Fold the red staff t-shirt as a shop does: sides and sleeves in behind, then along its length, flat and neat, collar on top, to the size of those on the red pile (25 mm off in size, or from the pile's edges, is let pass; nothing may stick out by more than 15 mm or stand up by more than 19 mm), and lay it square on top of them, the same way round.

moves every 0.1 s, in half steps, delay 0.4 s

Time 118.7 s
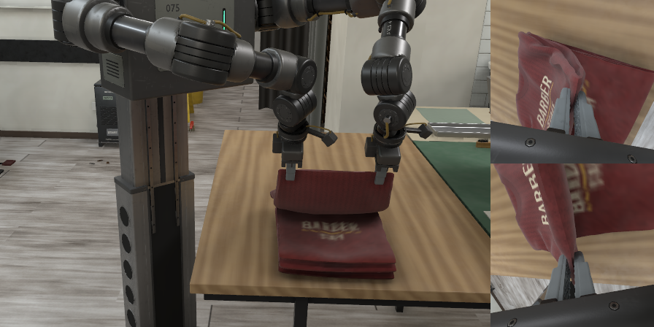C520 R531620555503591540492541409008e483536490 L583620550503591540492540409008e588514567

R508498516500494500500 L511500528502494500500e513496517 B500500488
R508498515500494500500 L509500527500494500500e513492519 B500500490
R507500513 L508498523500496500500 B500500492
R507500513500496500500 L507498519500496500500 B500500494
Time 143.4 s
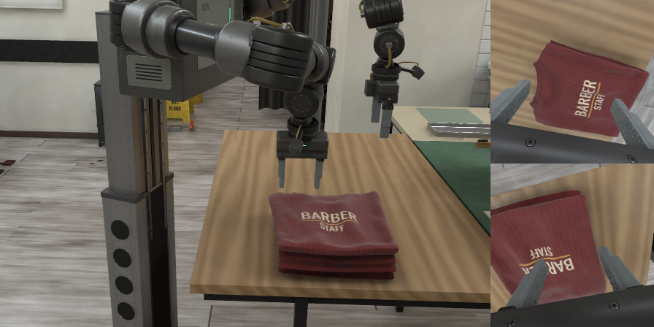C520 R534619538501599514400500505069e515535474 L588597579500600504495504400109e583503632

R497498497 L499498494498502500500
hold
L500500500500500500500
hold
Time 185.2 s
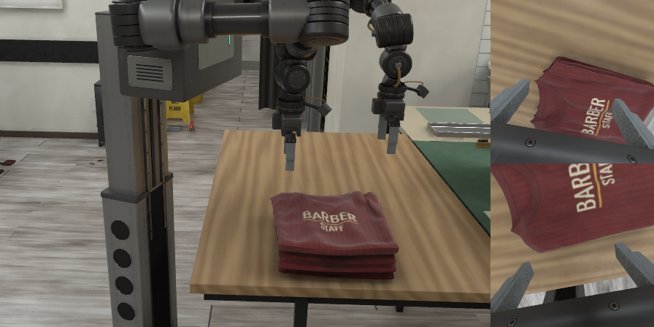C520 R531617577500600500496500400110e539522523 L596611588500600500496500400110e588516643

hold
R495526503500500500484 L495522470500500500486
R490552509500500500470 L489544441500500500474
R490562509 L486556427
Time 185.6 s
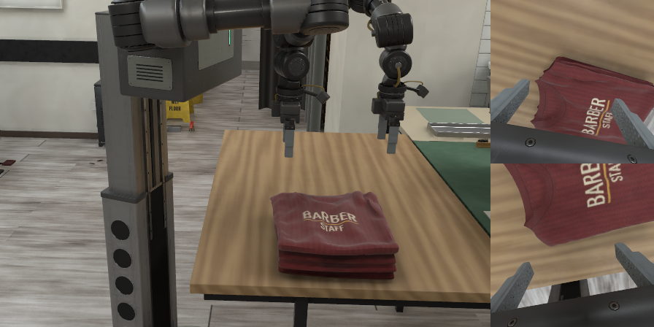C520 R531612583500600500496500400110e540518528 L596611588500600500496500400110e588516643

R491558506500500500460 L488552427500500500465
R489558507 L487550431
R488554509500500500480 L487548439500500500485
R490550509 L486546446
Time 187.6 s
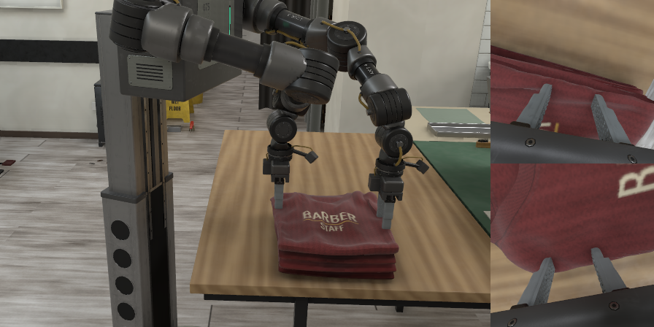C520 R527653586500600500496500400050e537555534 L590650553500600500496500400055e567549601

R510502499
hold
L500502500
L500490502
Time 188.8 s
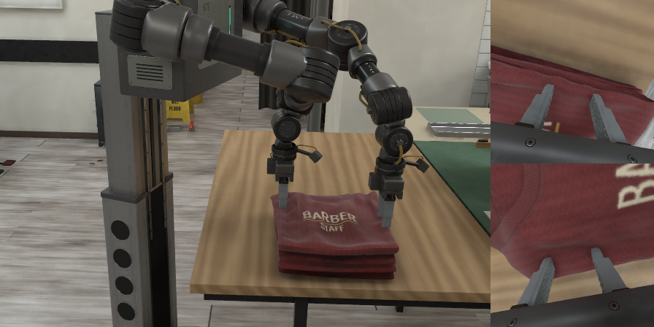C520 R529651586500600500496500400050e537553533 L590647553500600500496500400050e569547602

R530488503 L498494542500500500491
R527496501 L499500544
R523506500 L499506544
R521512501 L499512544
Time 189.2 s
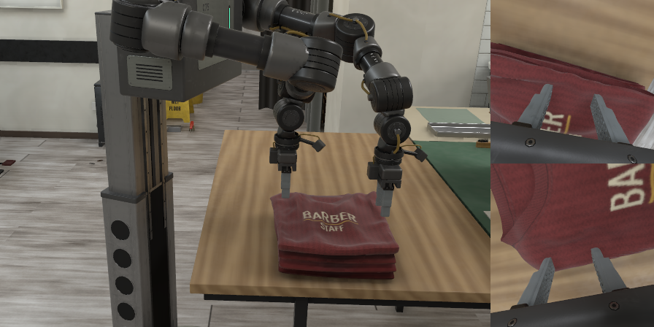C520 R532644586500600500495500400050e539548533 L590643558500600500496500400053e575544609

R521516501 L498516542
R518520499 L499518535
R515520500 L500520525500500500503
R512520499 L500522515
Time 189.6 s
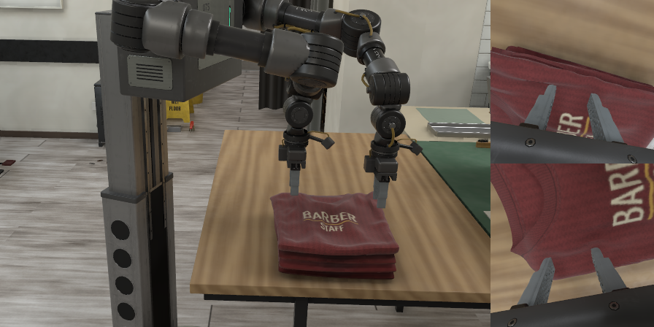C520 R537643587500600500496500400050e539546533 L590642567501600500496500400044e580542619

R510520499 L500524506500500500494
R508522498 L502528501
R508522500 L502528500
R506518500 L500524500
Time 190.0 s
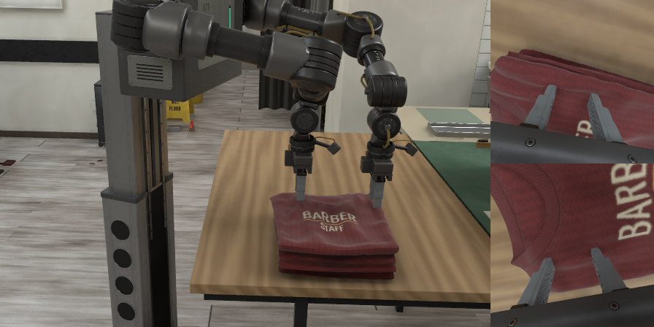C520 R541647587500600500495500400050e538549534 L589646575500600500496500400047e583544626

R504512501 L500516502
Re497512495 L500510502
hold
hold
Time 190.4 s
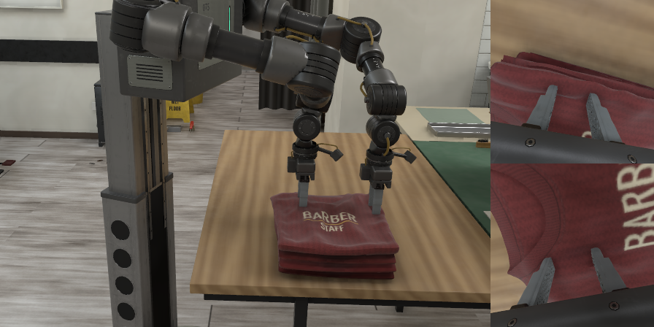C520 R543652587500600500495500400050e538552535 L590652575500600500496500400041e582548625

hold
R500502500
hold
hold
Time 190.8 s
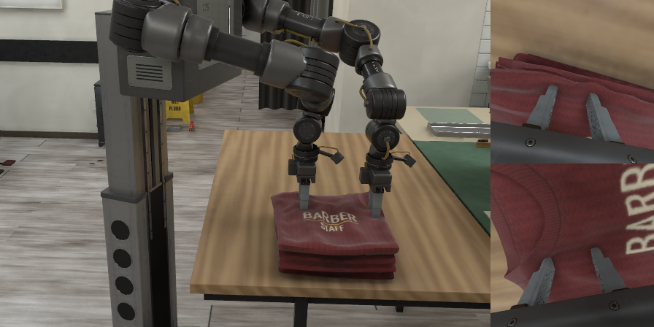C520 R544653587500600500495500400050e537554535 L590654575501600500496500400041e581550625

hold
R502484500 L500486500500500502505
R502468500500500500503 L500470500
R501460498 L500460500500500500500
R498458499500500500508 L500458498500500500505
R495458497 L500456498500500500500
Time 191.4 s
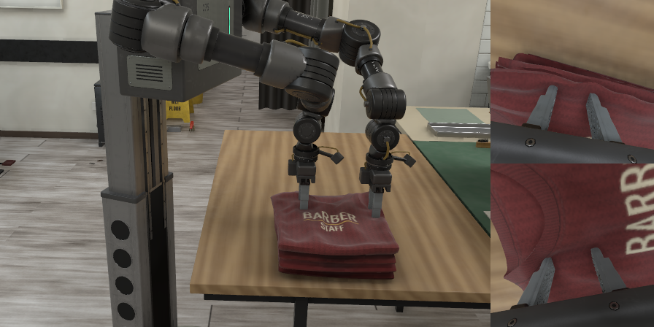C520 R544653587500600500495500400050e537554535 L590654575501600500496500400041e581550625

R495458495500500500509 L498456499500500500510
R492458492 L497454497
R486458487500500500511 L497452495500500500513e504460501
R480458486 L494452493
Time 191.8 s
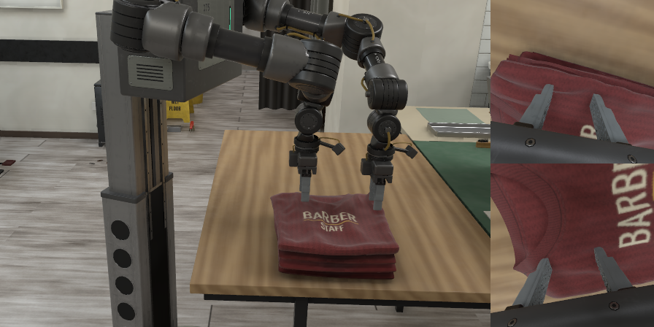C520 R544646587500600500495500400058e538549533 L590647575500600500496500400051e583545627

R477456483500500500515 L492450492500500500517
R474458480e503452481 L490450492
R471456476500500502517e503442487 L492448492500500500522
R465456476e502446483 L490448492
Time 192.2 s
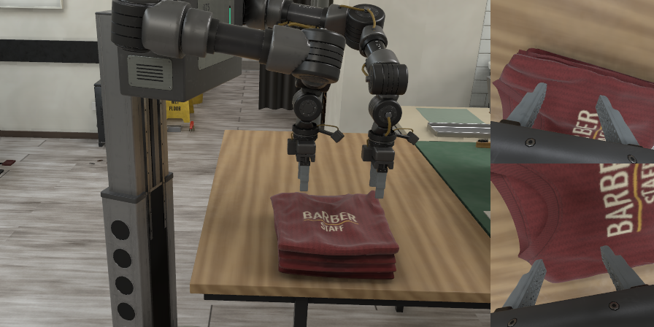C520 R542637585500600500495500400078e539543530 L589637575500600500496500400074e584538628

R467458475 L492448492
R477476483 L493470496
R492488494
R500500500498500500500 L500500500
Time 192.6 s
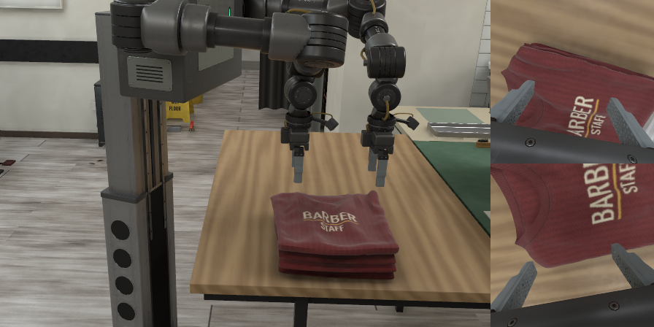C520 R537628581500600500495500400108e540533526 L588626573500600500496500400105e585531628

hold
hold
R489486515 L511488518
R479470532e504464540 L521476536
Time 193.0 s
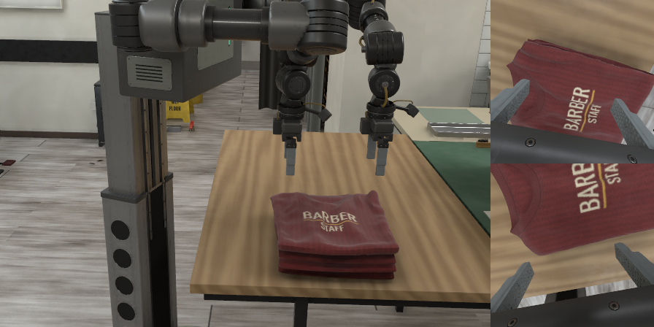C520 R532622577500600501495501400110e539528522 L586619572500600500496500400110e585526628

R473458548e504442557 L532466552
R471454555e500448558 L536464561e511460551
R472458552e498464550 L536466559e507454546
R475464539 L528470545e503462538
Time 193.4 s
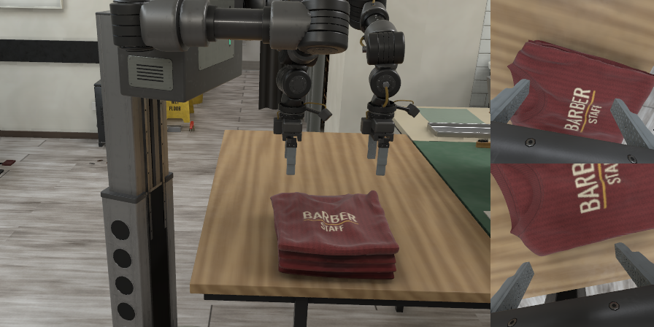C520 R532621578500600500495500400110e540527524 L587619573500600500495500400110e585526629

R485480520 L516482523
hold
R500500498
hold
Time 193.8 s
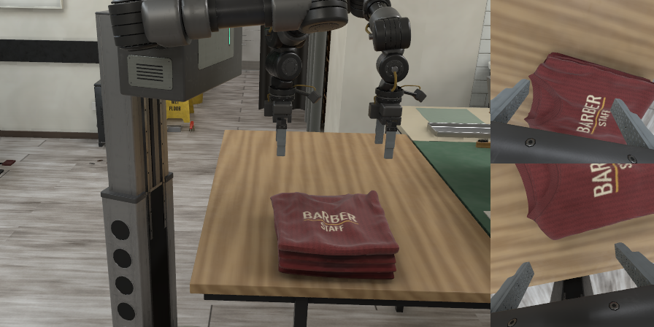C520 R526612589500600500495500400110e540517536 L594612585500600499496500400110e587518640

hold
hold
hold
L498498500
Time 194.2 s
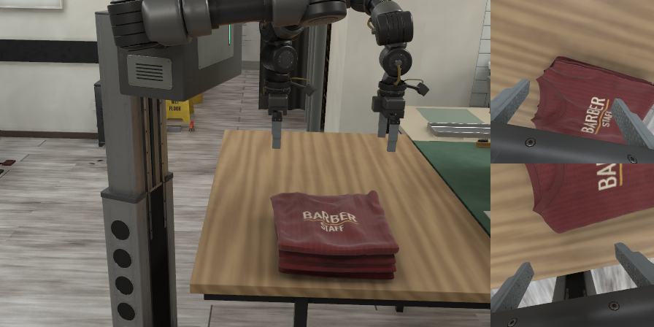C520 R524609591500600500495500400110e540515539 L596609588500600500495500400110e588515643

hold
hold
hold
R492528500500500500489 L500526506500500500479
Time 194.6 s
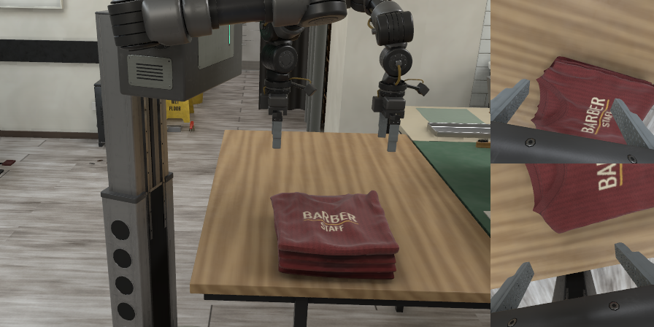C520 R524609592500600500495500400110e540515539 L596609588500600500496500400110e588515643

R484554500500500500479 L499554511500500500460
R482566501 L499566513
R485564500500500500482 L501562510500500500460
R485562498 L498556509500500500461
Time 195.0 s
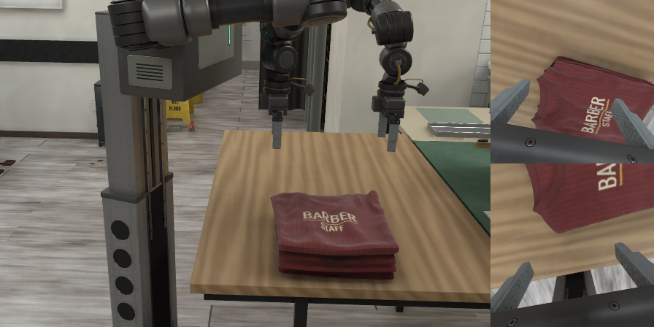C520 R524610591500600500495500400110e540515539 L596610588500600500495500400110e588515643

R483558498500500500493 L496552509500500500462
R485554500 L498550507
R487552499502500500496 L498548509500500500480
R491550498e495550497 L500544506
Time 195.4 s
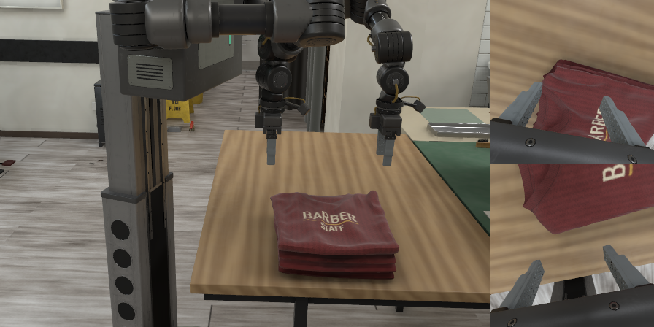C520 R520624591500600500495500400080e541526541 L596623590500600500495500400071e588523644

R495548497e492562492 L499542504500500500494
R496544499e492556492 L499538504
R498540499500500500497e491544498 L497536503
R500540498500500498507e492538500 L497532503
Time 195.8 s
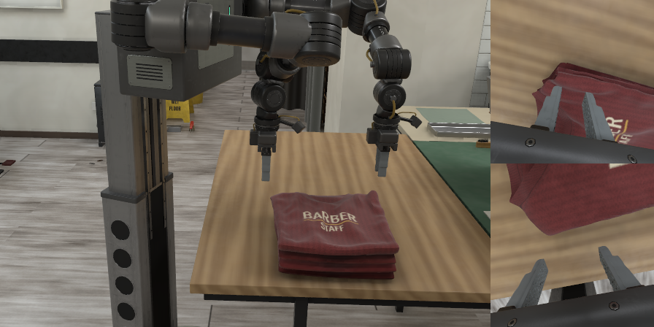C520 R518635591500600500495500400069e540536542 L596633592500600500495500400030e589531643

R500540500e490542494 L499530502
R502538500e490540492 L498526500
R503534497e492532492 L500522498500500500503
R504526499e492528494 L498520500
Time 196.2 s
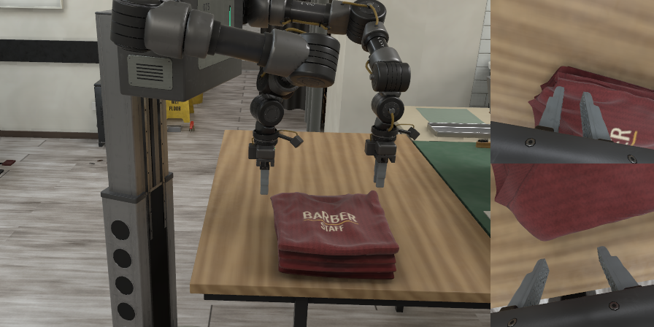C520 R517644591500600500495500400066e539547541 L596641593500600500495500400024e588537643

R506518500500500500503e493524489 L498516500
R508510500e493520489 L496516501500500498495
R512506499500500500496e495514489 L496518499
R516504498e498508490 L494520500500500500494
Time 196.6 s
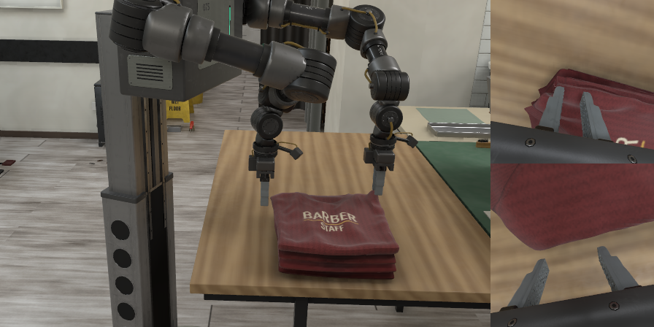C520 R518652590500600500495500400066e537555540 L595647593500600500495500400027e587541642

R522502498 L492518500
R523500500 L492516500
R520500499 L492514502
R516500500 L494510501
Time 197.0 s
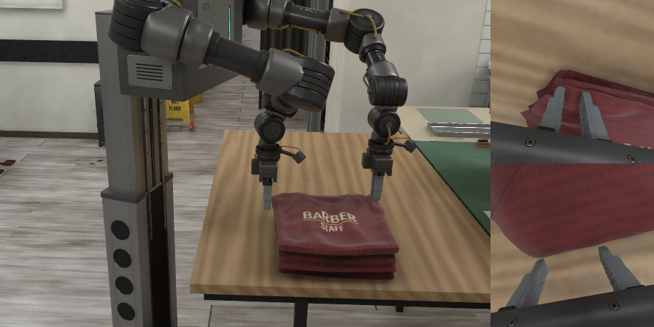C520 R520654590500600500495500400065e535560538 L595651593500600500495500400021e587544641

R512500499 L494508501
L496506501500500500504
R502502500
hold
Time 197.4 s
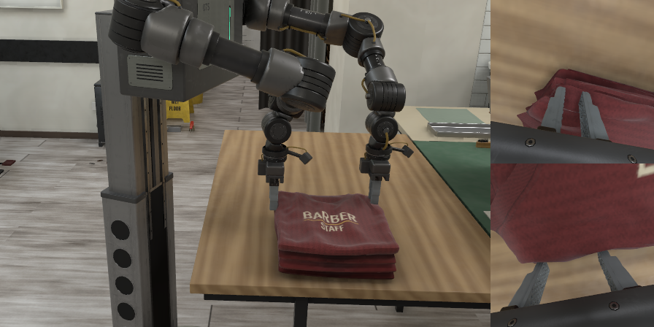C520 R524655590500600500495500400065e535560537 L593654593500600500495500400021e586546641

L498506500500500502497
hold
hold
hold
